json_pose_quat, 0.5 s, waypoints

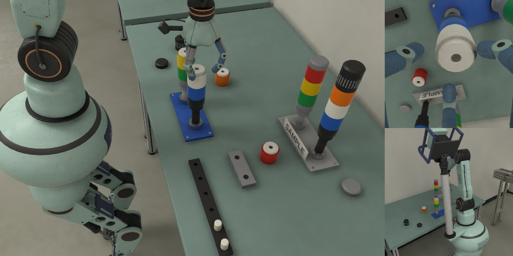R 338 -66 241, 0 0 -100, 70 71 0, 64, tips 0 -39 146, 37 22 147, -33 20 147. Base. Camera 132 -787 804, 17 66 -73, 97 -24 1
{"arm": {"position": [0.338, -0.066, 0.241], "rotation": [0.000, -0.380, -0.925, 0.001], "gripper": 0.064, "thumb": [0.000, -0.039, 0.146], "index": [0.037, 0.022, 0.147], "middle": [-0.033, 0.020, 0.147]}, "base": [0.000, 0.000, 0.000]}

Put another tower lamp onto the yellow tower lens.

{"arm": {"position": [0.328, -0.163, 0.249], "thumb": [0.000, -0.040, 0.146], "index": [0.035, 0.020, 0.147], "middle": [-0.035, 0.021, 0.147]}}
